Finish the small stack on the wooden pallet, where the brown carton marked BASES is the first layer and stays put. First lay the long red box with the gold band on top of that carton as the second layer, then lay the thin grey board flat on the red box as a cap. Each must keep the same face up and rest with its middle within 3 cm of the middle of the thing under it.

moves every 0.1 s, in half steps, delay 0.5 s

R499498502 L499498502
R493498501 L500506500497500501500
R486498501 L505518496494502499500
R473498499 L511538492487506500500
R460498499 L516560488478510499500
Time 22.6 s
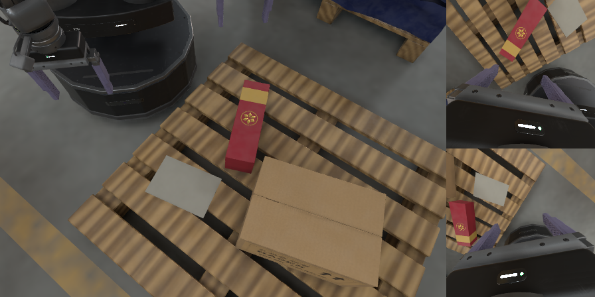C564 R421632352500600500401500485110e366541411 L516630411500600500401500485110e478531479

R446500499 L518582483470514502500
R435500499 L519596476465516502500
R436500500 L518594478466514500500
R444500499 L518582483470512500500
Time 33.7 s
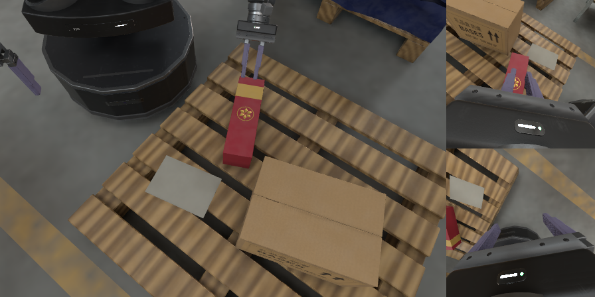C564 R379633351500600500401500485110e344535421 L524665392488571431402501517022e498542463

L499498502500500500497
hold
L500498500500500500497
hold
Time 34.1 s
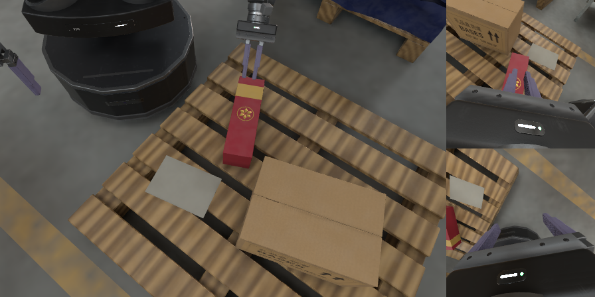C564 R379633351500600500401500485110e344535421 L523665391488571431402501517016e498542463

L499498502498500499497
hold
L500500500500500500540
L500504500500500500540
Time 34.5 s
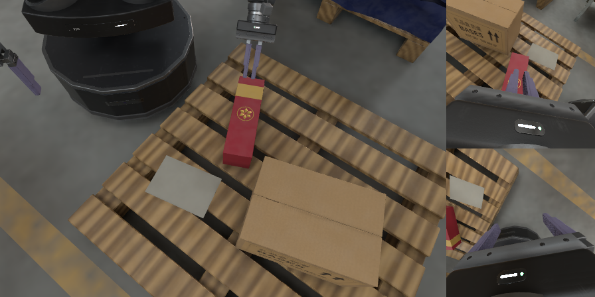C564 R379633351500600500401500485110e344535421 L523665392488571431402501517010e498542463

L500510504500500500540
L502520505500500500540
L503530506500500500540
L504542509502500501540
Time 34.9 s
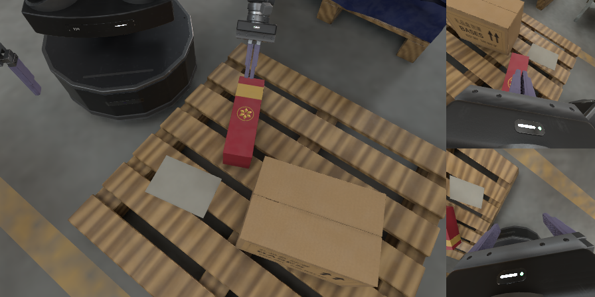C564 R379633351500600500401500485110e344535421 L523665392489571430402501517004e499542463

L503548511503500499540
L503548511501502498540
L503546511500502500540
L505544512502500501540
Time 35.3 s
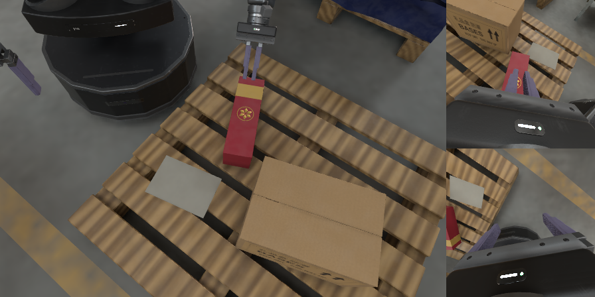C564 R379633351500600500401500485110e344535421 L524668392488571431402501518024e502545462

L505544512503500499540
L504546514501500498537
L502548513500500500500
L502542510502500501500
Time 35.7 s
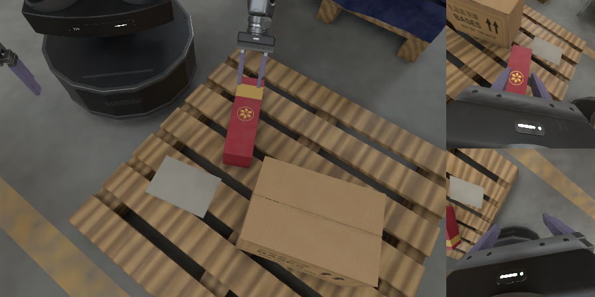C564 R379633351500600500401500485110e344535421 L525679394487572432402500519060e509552458

L502534505
L500524504
L501514503501500498500
L501504503
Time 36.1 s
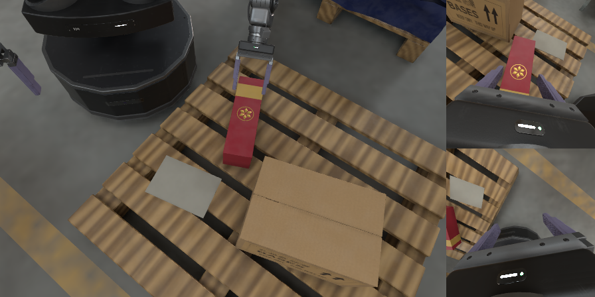C564 R379633351500600500401500485110e344535421 L526690397487572432402500519096e515561457

L499500502
hold
hold
L501504498
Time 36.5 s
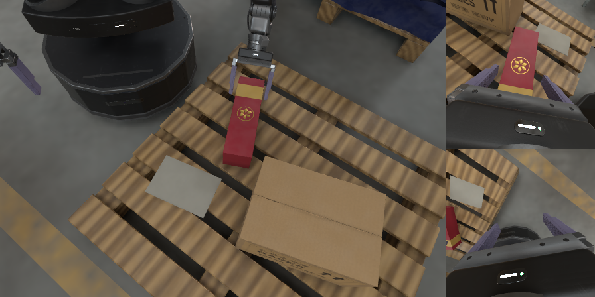C564 R380633351500600500401500485110e344535421 L526697398487573433402500519110e518565455

L501514494
L498528487
L498536483
L497534485
L500526487
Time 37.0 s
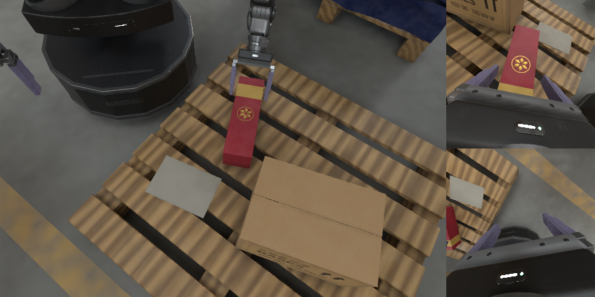C564 R379633351500600500401500485110e344535421 L526697398487573433402500519110e518566455

L495526488499500502500e496526448
L496528486500500500497e474528396
L499532481e467536392
L500534479e479540430
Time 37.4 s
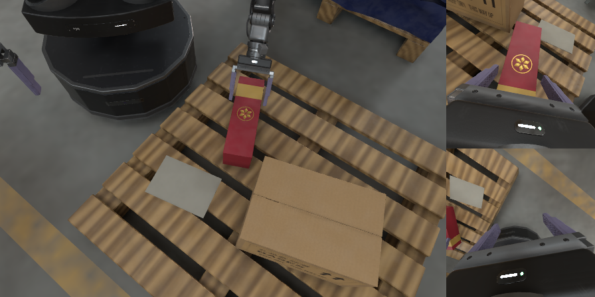C564 R380633351500600500401500485110e344535421 L526704395487573433402500519110e521573453

L498530483e490532463
L497518489e496520482
L499506497501498498497e498508492
Le497500496
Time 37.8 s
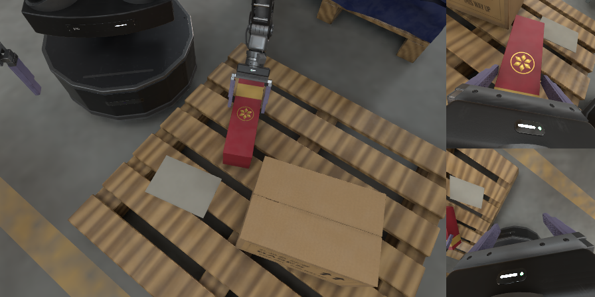C564 R379633351500600500401500485110e344535421 L525711392486573433402499520110e517579436

L500498500500500500497
L498498499
L498498499500500500497
hold
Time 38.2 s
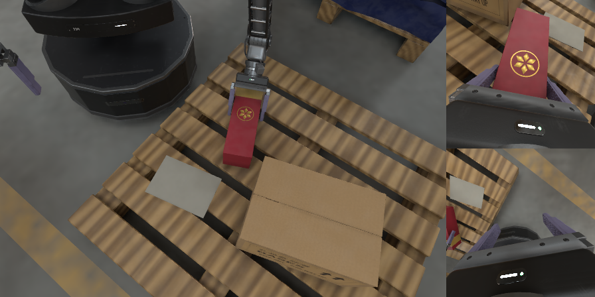C564 R380633351500600500401500485110e344535421 L525717389487573433402500519104e516584431

L500498500498500499497
hold
L499498502500500500497
hold
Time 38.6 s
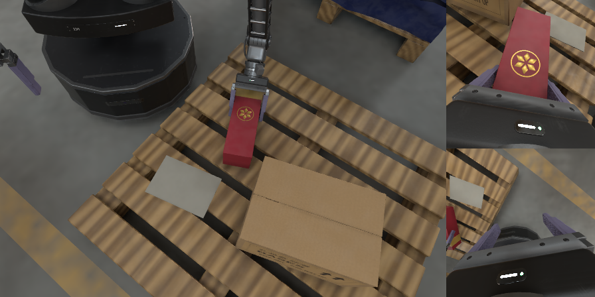C564 R379633351500600500401500485110e344535421 L525717389487573433402500519098e516584430

hold
hold
hold
hold
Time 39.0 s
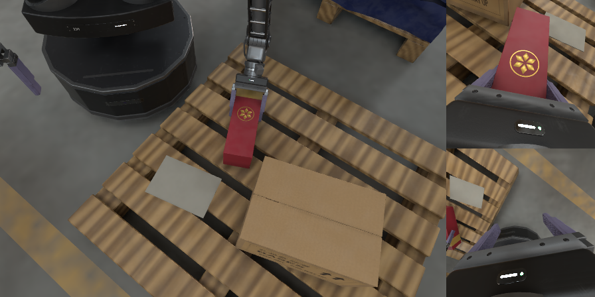C564 R379633351500600500401500485110e344535421 L525717389487573433402500519095e516584430

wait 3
L501494503
L501486503
L499474502
L499464502
L502460505
L503462506
L501472503
L500482500
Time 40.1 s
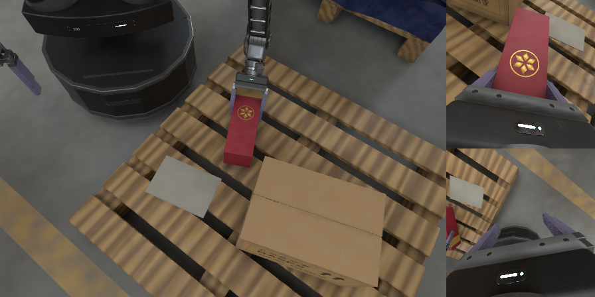C564 R380633351500600500401500485110e344535421 L525714390487573433402500519095e515582431

L499490502
L499494502
hold
hold
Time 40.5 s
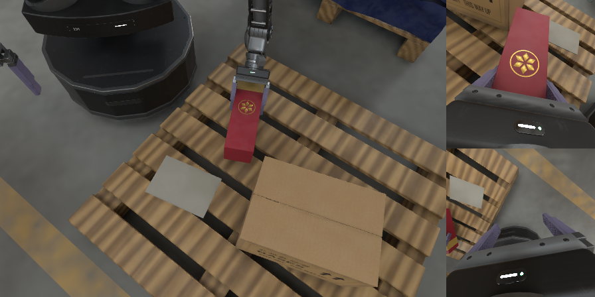C564 R379633351500600500401500485110e344535421 L525707390487573433402500519095e514575433

L500482500
L503464499
L503436499498498499500
L502412501
L501396503500498500500
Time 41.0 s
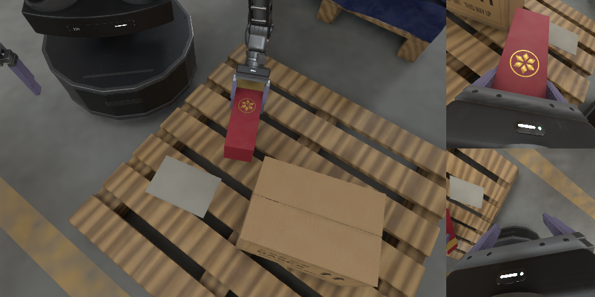C564 R380633351500600500401500485110e344535421 L525707391487573433402500519095e514575433

L501388503499496502500
L501384503
L504386502497496501500
L506394492500496500500
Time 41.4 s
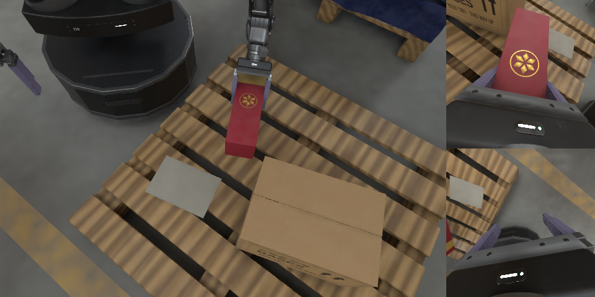C564 R380633351500600500401500485110e344535421 L526694391488573433402500518095e509563437

L508404481500494500500
L513418468497492501500
L515432458497492501500
L519448444498490499500
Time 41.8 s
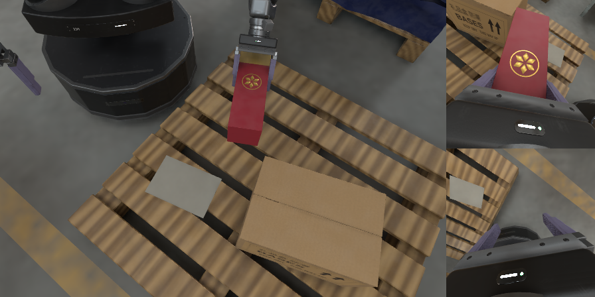C564 R379633351500600500401500485110e344535421 L526670391490573432401500515095e498544451

L521462434498488499500
L526480426498486499500
L529492416497484501500
L530504405499484502500
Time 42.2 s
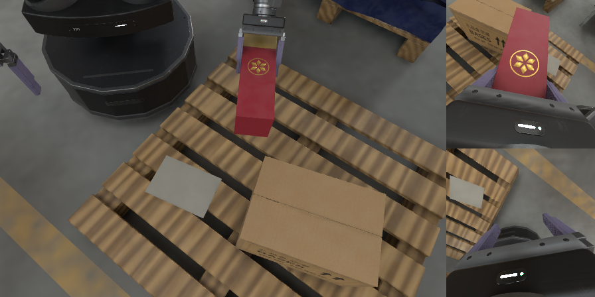C564 R379633351500600500401500485110e344535421 L529653385494573432400500509095e490537462

L531510399498484499500
L534514398498482499500e504534416
L539516398498480499500
L542516396498482499500
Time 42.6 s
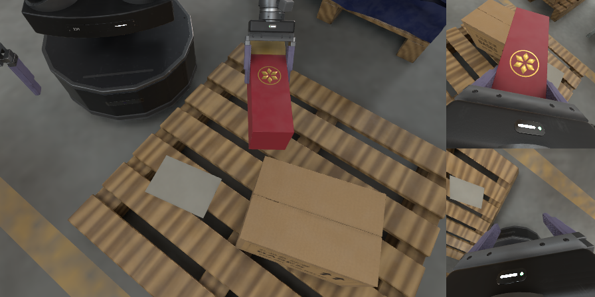C564 R379633351500600500401500485110e344535421 L534648368501573432400500498095e490538455

L545516399499482497500
L544514397499482497500
L541514393498480499500
L541514393498480499500
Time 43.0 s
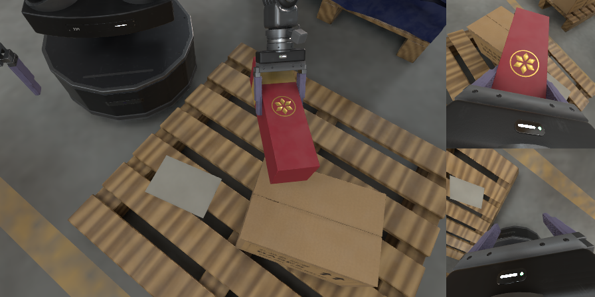C564 R379633351500600500401500485110e344535421 L542652345510573433401499485095e491546437

L541514397496482498500
L539512405497484496500
L536512420499484497500
L523514440498490499500
